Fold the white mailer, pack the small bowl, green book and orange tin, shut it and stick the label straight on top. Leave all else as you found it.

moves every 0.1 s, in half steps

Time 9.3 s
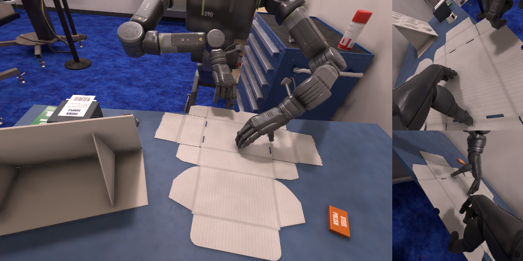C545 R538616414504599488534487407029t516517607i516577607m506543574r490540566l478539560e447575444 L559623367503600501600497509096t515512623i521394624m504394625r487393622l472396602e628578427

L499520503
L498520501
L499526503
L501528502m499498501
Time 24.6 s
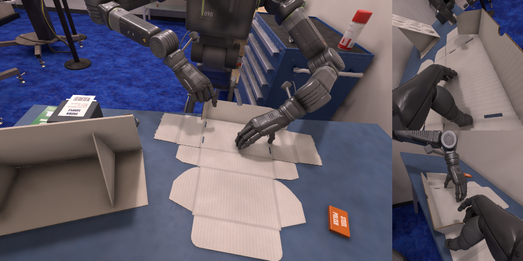C545 R516604396534593512563487423049t515503624i515591625m506543574r490540566l478539560e420552453 L559624367497600498600503509096t515510622i521394624m504393625r487393622l472396602e629580429

R494500487495498504500t500501499i500495494
R475500458479492520500t500506494i500489486
R456498429465488533500t500511486i500488484e513468483
R447498415459484540500t501511484i500497492 Lt503498501
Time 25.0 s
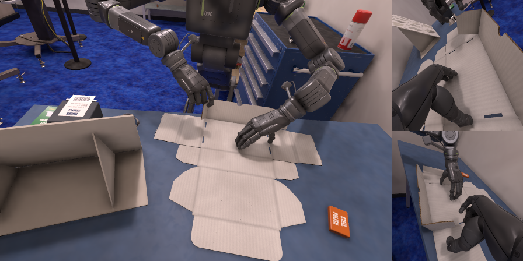C545 R512604390525597504567485427039t516508621i516581615m506543574r490540566l478539560e421548451 L559624367497600497600503509096t515510622i521394624m504393625r487393622l472396602e629580429

R447504415461484539500t500503491i501498496
R449516414467488533500t499500498i500501500
R454528410475490526500t499504500i500494498m500500499r500500498l501500499 Lt503498500
R460546410t500502499i500501500m500500501r500500499l501500500
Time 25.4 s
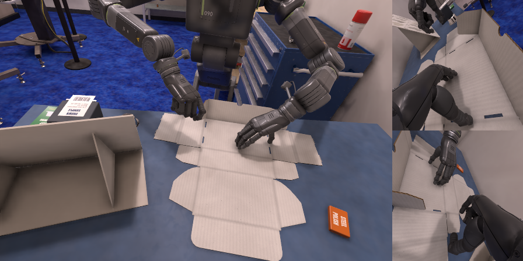C545 R499607369499597478578487439030t515515609i516577609m506543574r490540566l479539560e426547447 L559624367497600497600503509096t516511622i521394624m504394625r487393622l472396602e629580429

R470562413495500504500t501506498i501495498m500500499r500500499l500500499e547538471
R486580431t501500498i500502500m500500501r500500501l500500501e552550473
R503586453i500501500e554556479
R509570476
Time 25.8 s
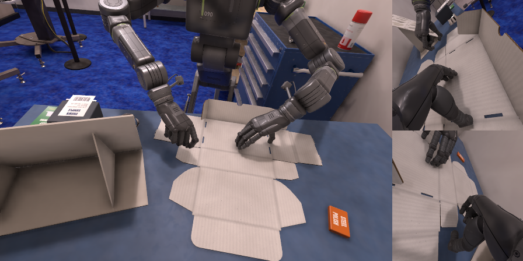C545 R495620355497597476579488440026t516518607i516576608m506543574r490540566l479539560e437557441 L559624367497600498600503509096t516511622i521394624m504393625r487393622l472396602e629580429

R509546490
R514524497
R516508497l500500499
R516506497t500499500
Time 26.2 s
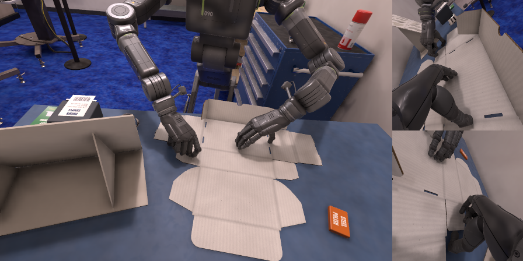C545 R498628353497597475579487440028t516517607i516577608m506543575r490540566l479539560e441560440 L559624367497600497600503509096t516510622i521394624m504393625r487393622l472396602e629580429

R514506497
R513504500
R508502499
R508500499
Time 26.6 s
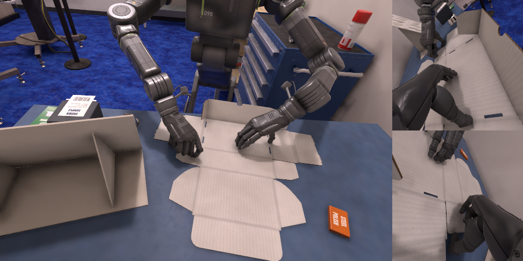C545 R499628353496597476579488440030t514515607i516577608m506543575r490540566l479539559e442560440 L559624367497600497600503509096t516511622i521394624m504394625r487393622l472396602e629580429

R506496500t503502499
R506492500
R508486499t504503499 Lm500508504
R510478499
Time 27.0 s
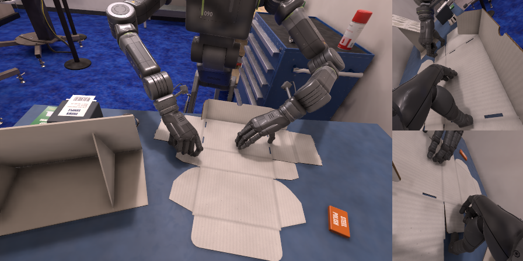C545 R499627353496597475579488440030t515515607i516577608m506543575r490540566l479539559e441560440 L559624367497600498600503509096t516511622i521394624m504394625r487393622l472396602e629580429

R515472499
R518468498t504503498
R520472497
R518482498t504504498 Lm500507503
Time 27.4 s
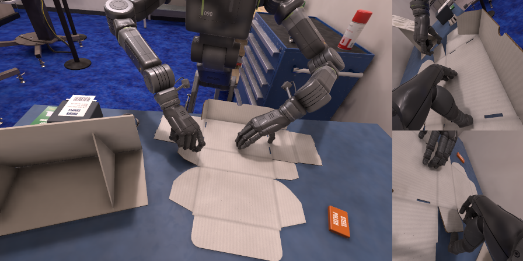C545 R500620352496597475579488440029t516516607i516577608m506543575r490540566l479539559e441556439 L559624367497600497600503509096t516511622i521394624m504394626r487393622l472396602e630580429

Rt503504498
Rt503503498 Lm500507502
hold
hold
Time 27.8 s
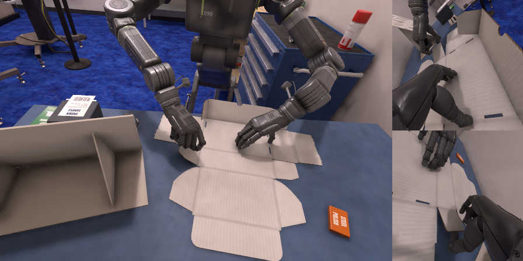C545 R500620352496597475579488440028t516517607i516577608m506543575r490540566l479539559e441556439 L559624367497600497600503509096t516511622i521394624m504394625r487393622l472396602e629580429

R523490498e508488493
R533476497e511480490
R541472496e518480485
R543478496
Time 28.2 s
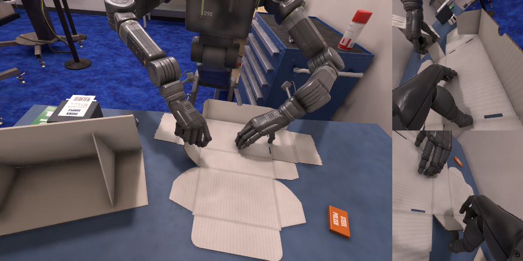C545 R505614352496597475579487440027t516518606i516577608m506543575r490540566l479539559e442552438 L559624367497600497600503509096t516511622i521394624m504394625r487393622l472396602e629580429

R547486494
R548492492
R548500492t503498500
R546504492
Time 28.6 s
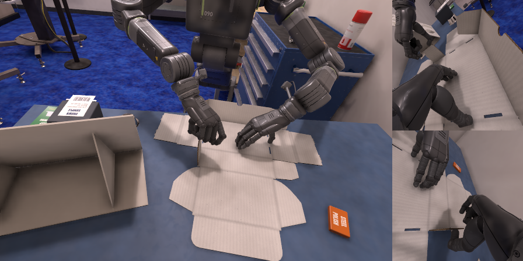C545 R514610350497597475579487440025t517520605i516577608m506543575r490540566l479539559e448550435 L559624367497600497600503509096t516510622i521394624m504393625r487393622l472396602e629580429

R544510493t502496501
R544516493t502495501 Lm501508503
R545524495
R543530496t501495501e544512491
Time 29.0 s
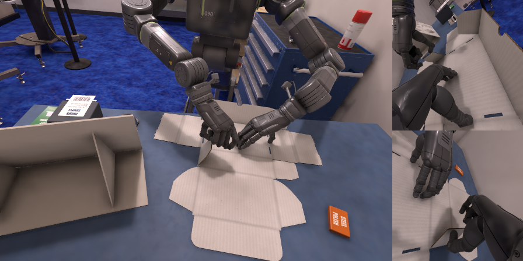C545 R524614349497597476579488440029t519516607i516577608m506543575r490540566l479539559e456552432 L559624367498600498600503509096t516510622i521394624m504393625r487393622l472396602e629580429

R540532492t500497500e544514493
R535538492t499498500
R526544495
R514542497t499499500e525542506
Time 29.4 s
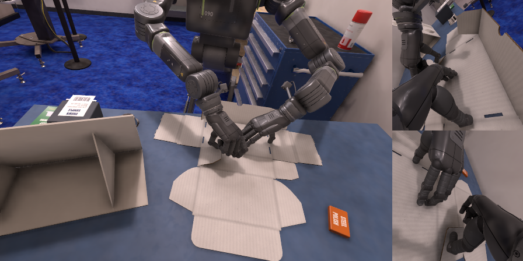C545 R531621348497597476579487440030t518515607i516577608m506543575r490540566l479539559e465556431 L559624367498600498600503509096t516510622i521394624m504393625r487393622l472396602e629580429

R506536498t499500499 Lm500509503
R504530499t499500499
R501516497t499501499
R497506499t499500499 Lm500509503
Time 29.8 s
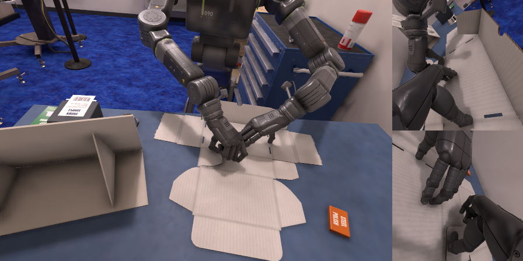C545 R531625348497597476579487440029t516516607i516577608m506543575r490540566l479539559e468561432 L559624367498600497600503509096t516510622i521394624m504393625r487393622l472396602e629580429

R494484500t499500499e487500500
R487456498e470490500
R471436502e455474499
R460432506
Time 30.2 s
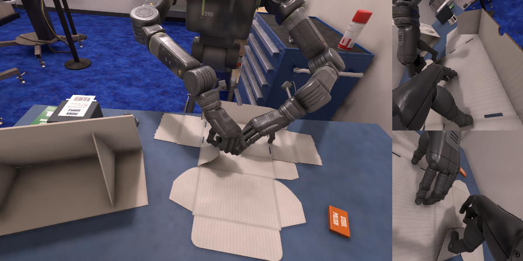C545 R528616348497597475579487439028t515517607i516577608m506543575r490540566l479539559e462559432 L559624367498600498600503509096t516510622i521394624m504393625r487393622l472396602e629580429

R449426505t501500500
R449430507
R467454503
R487484500 Lm500509503
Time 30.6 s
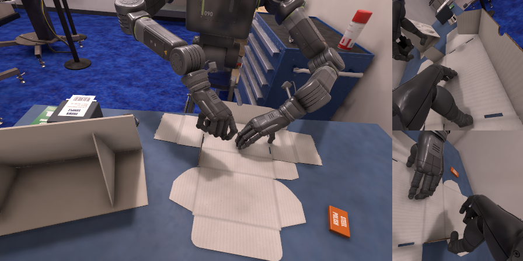C545 R520604350497597475579487440028t516517607i516577608m506543575r490540566l479539559e451552434 L559624367497600498600503509096t516511622i521394624m504393625r487393622l472396602e629580429

hold
Lt502498501
hold
R497500499
hold
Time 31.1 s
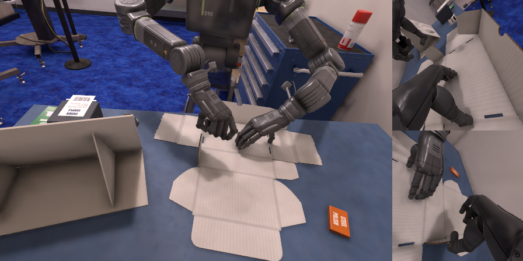C545 R520604350497597476579487439028t516517607i516577608m506543575r490540566l479539559e452552434 L559624367497600498600503509096t516511622i521394624m504394625r487393622l472396602e629580429

hold
hold
hold
hold
Lm500509504
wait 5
Lt501498500m499509503
hold
hold
Lm500509502
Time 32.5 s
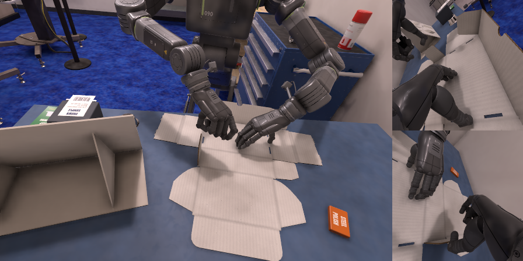C545 R520604350497597476579487440028t516517607i516577608m506543575r490540566l479539559e452552434 L559624367497600498600503509096t516510622i521394624m504394626r487393622l472396602e629580429

hold
hold
hold
hold
Lm500509503
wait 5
Lt502498501
Lm500509504
hold
hold
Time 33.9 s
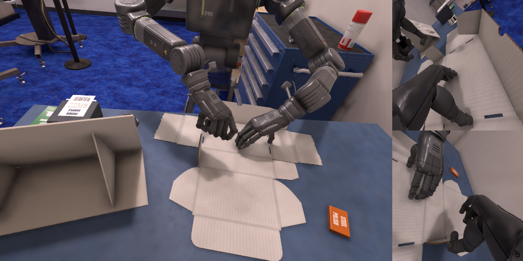C545 R520604350497597476579487440028t516517607i516577608m506543575r490540566l479539559e451552434 L559624367497600498600503509096t516511623i521394624m504394626r487393622l472396602e629580429

hold
Lt502498500
hold
Lm500508503
hold
R476498517
R438496547e419490530
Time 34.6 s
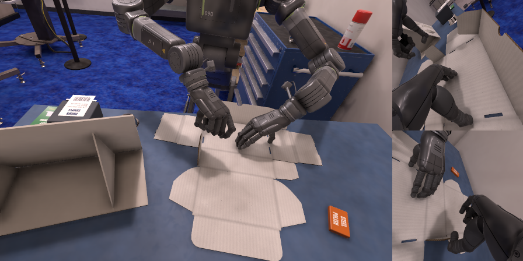C545 R517604352497597475579487440028t516517607i516577608m506543575r490540566l479539559e449552435 L559624367497600498600503509096t516510622i521394624m504393626r487393622l472396602e629580429

R410494570e390486549 Lm500509502
R402494579e388490562
R403500580504498499500e397496570
R404512578506496498500e407500575
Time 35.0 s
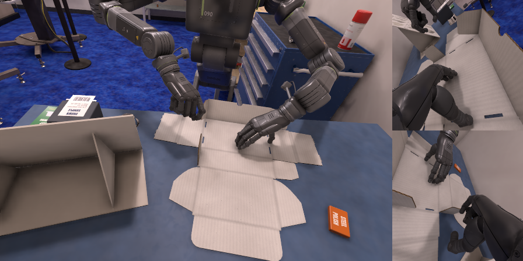C545 R496603369497597475579487440028t516517607i516577608m506543575r490540566l479539559e426550447 L559624367498600498600503509096t516511622i521394624m504394625r487393622l472396602e629580429

R404530572511496494500e420510579
R406548565516494490500e435520576
R424570550515492488500e459532559
R454598531510494492500e485546535
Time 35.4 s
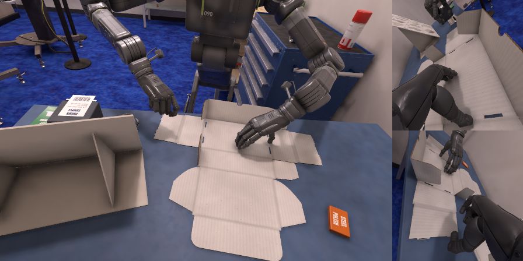C545 R479615382505599484581487442028t516517607i516577608m506543575r490540566l479539559e412554462 L559624367498600497600503509096t516511622i521394624m504394625r487393622l472396602e629580429

R481598513
R499574503
R509544497502500499500
R516520497 Lm501508504
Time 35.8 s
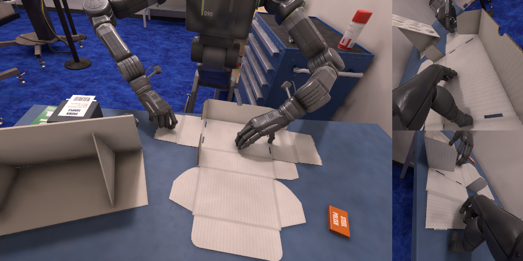C545 R479628383506599485581487443028t516517607i516577608m506543575r490540566l479539559e414562463 L559624367498600498600503509096t516511622i521394624m504394625r487393622l472396602e629580429

R518506496
R516506497
R514504497
hold
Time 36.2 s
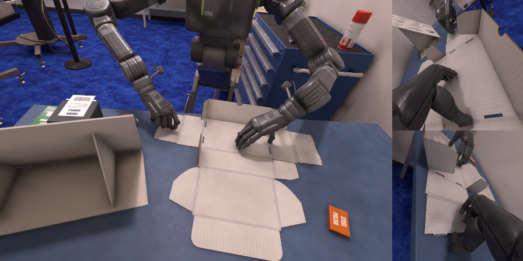C545 R481628383505599485581487443030t515515607i516577608m506543575r490540566l479539559e415562462 L559624367497600497599503510096t516511622i521394624m504394626r487393622l472396602e629580429

R509502497
R509500497
R509494497
R509490497t503502499 Lm500508503
R509482497t503503499
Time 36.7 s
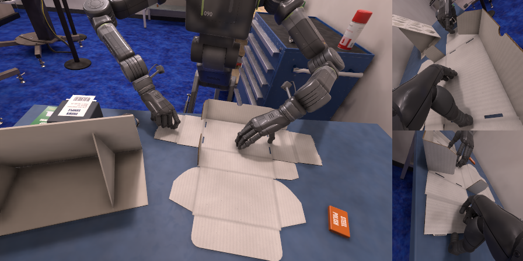C545 R481627383505599486581487443030t515515608i516577608m506543575r490540566l479539559e415562462 L559624367497600497599503510096t516511622i521394624m504394626r487393622l472396602e630580429

R511476496
R514472497
R518470496t504504498 Lm500508502
R521468495t504505497
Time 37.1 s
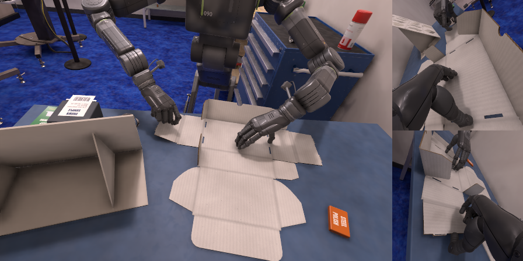C545 R482622383505599485581487443030t515515608i516577608m506543575r490540566l479539559e414559462 L559624367497600497600503509096t516511622i521394624m504394625r487393622l472396602e630580429

R526468495e502480489 Lm500507502
R518472496
R502476499 Lm501507503
R484506501t503503498
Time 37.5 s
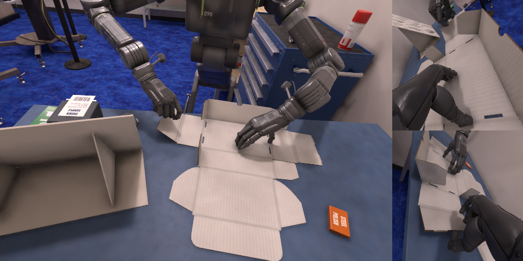C545 R483616383506599485581487443026t518519606i516577608m506543575r490540566l479539559e414556461 L559624367498600498600503509096t516511622i521394624m504394625r487393622l472396602e629580429

R469554502t502501499
R471574502t499498501
R487554500t498496502
R499526498t498497501
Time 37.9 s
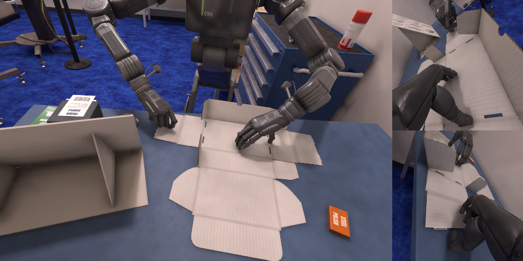C545 R479628383506599485581487443028t517517607i516577608m506543575r490540566l479539559e414562464 L559624367498600498600503510096t516510622i521394624m504393625r487393622l472396602e630580429

hold
Rt499499500
Rt499499500 Lm501508504
hold
hold
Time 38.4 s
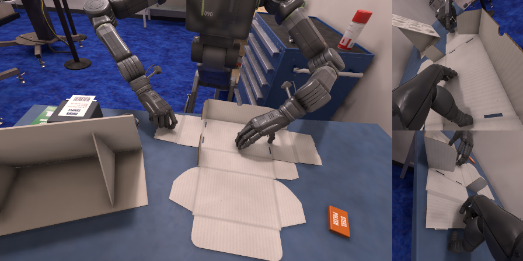C545 R479628383506599485581487443028t516517607i516577608m506543575r490540566l479539559e414562463 L559624367497600497599503510096t516510622i521394624m504393625r487393622l472396602e629580429

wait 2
Lm500508503
hold
Rt499498501
hold
Lm500508502
hold
R501506497
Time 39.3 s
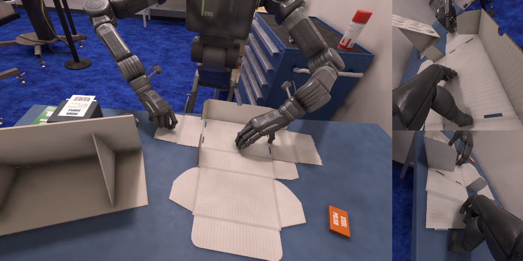C545 R479628383506599485581487443028t516517607i516577608m506543575r490540566l479539559e414562463 L559624367497600497600503509096t516510622i521394624m504393625r487393622l472396602e629580429

R509506497
R513506495t499499500 Lm501509503
R516506497
R512506498e506496492
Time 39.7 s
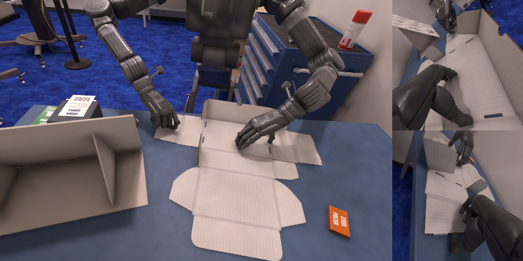C545 R481628383505599485581487443030t514515607i516577608m506543575r490540566l479539559e415562462 L559624367498600497600503509096t516511622i521394624m504393625r487393622l472396602e629580429

R508504499t502500500
R506502498t503501499
R504500499
R504494499t503502499
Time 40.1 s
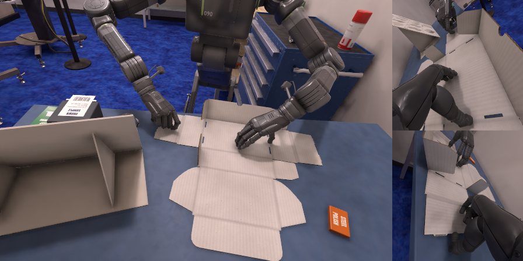C545 R481628383505599485581487443029t515516607i516577608m506543575r490540566l479539559e415561462 L559624367498600497600503510096t516511622i521394624m504394625r487393622l472396602e629580429

R506488498
R508480497t503501499
R508474499
R512468498t503502499 Lm501508504
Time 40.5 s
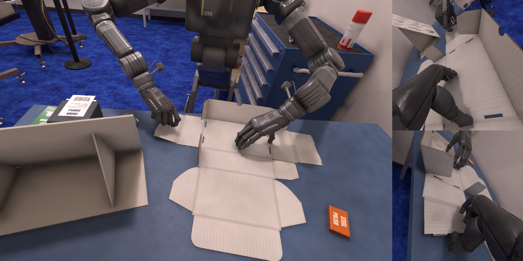C545 R482624383505599485581487443029t515516607i516577608m506543575r490540566l479539559e415560462 L559624367498600498600503510096t516511622i521394624m504394625r487393622l472396602e629580429

R514462497
R520452497
R526442495 Lm500508503
R536434494
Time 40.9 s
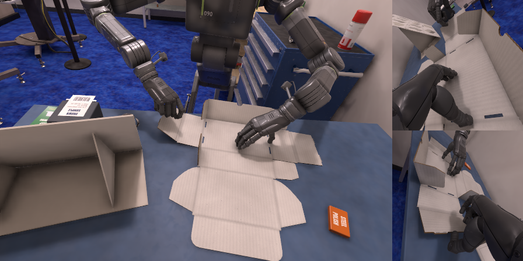C545 R485613382506599485581487443028t516517607i516577608m506543575r490540566l479539559e414556461 L559624367497600497599503510096t516511622i521394624m504394625r487393622l472396602e630580429

R542430494e510462475
R554428492
R564432488
R574440487t501500500
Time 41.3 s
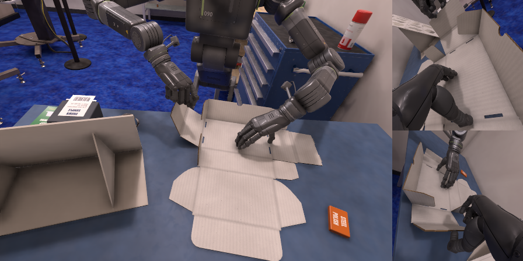C545 R497599380506599485581487443027t517518606i516577608m506543575r490540566l479539559e418549455 L559624367497600497600503509096t516511622i521394624m504394625r487393622l472396602e630580429

R584450486t501499500
R590462485
R594476484t500499500e563480449
R591490483
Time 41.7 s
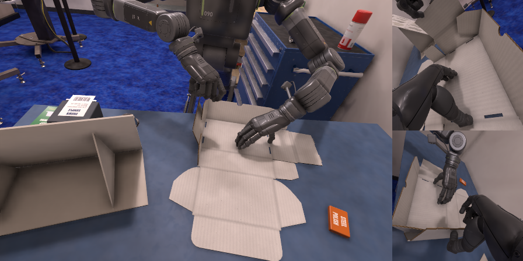C545 R516592377506599486581487443028t517517607i516577608m506543575r490540566l479539559e429544444 L559624367497600497600503509096t516511622i521394624m504394625r487393622l472396602e629580429

R592502485 Lm500508503
R568506489t499500500
R532504493
R497480497
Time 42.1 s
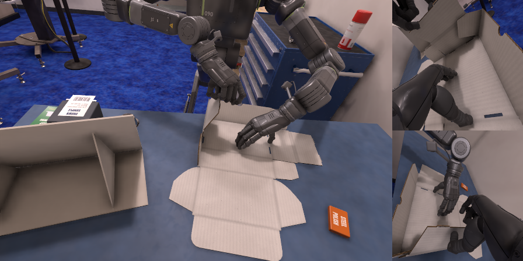C545 R528593376505599486581487443029t516516607i516577608m506543575r490540566l479539559e439545438 L559624367497600498600503509096t516510622i521394624m504393625r487393622l472396602e629580429

R479450501
R455442503e464466519 Lm500508502
R427458509
R429478508
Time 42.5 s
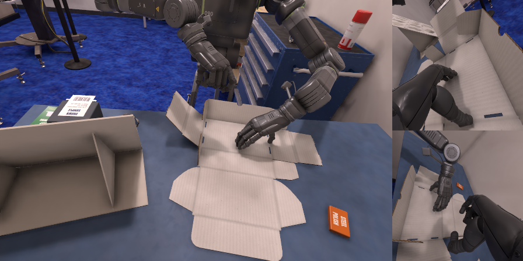C545 R517582377506599485581487443029t516516607i516577608m506543575r490540566l479539559e432539442 L559624367498600498600502509096t516510622i521394624m504393625r487393622l472396602e629580429

R463494504
L503534508506500487500
hold
R501500497
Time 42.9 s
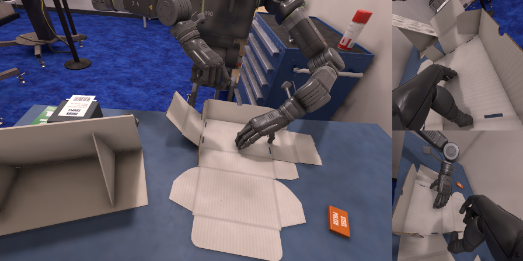C545 R515582378506599485581487443029t516516607i516577608m506543575r490540566l479539559e429539444 L559624367498600498600502509096t516511622i521394624m504393625r487393622l472396602e629580429

Lm500508504
hold
hold
hold
hold
hold
hold
hold
hold
hold
hold
hold
Lm500508503
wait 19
Lt501498501
hold
hold
hold
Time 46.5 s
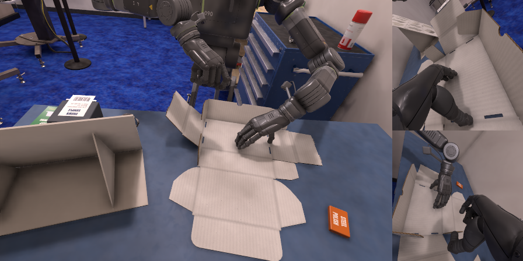C545 R515582378506599485581487443029t516516607i516577608m506543575r490540566l479539559e429539444 L559624367497600498600503510096t516511623i521394624m504394625r487393622l472396602e629580429

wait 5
Lm500507503
hold
hold
Lt501498500
hold
hold
hold
hold
Rt500499502i500502503m500500501
Rt502494510i500509512m499502515r500499506l501499503
Rt501485516i502520516m498517537r499505532l502497517
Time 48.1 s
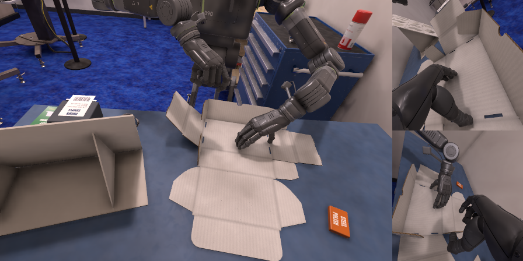C545 R515582378506599485581487443037t518512614i516584617m506544585r490539571l479538562e429539444 L559624367497600498600503510096t516511622i521394624m504394625r487393622l472396602e629580429

Rt498477513i503524511m498549546r496533552l498515542
Rt498480506i505513504m499557531r499561545l493549543
Rt500488501i503505500m500543511r499558520l492562523
Rt499495499i502502499m500519500r499528502l494545501
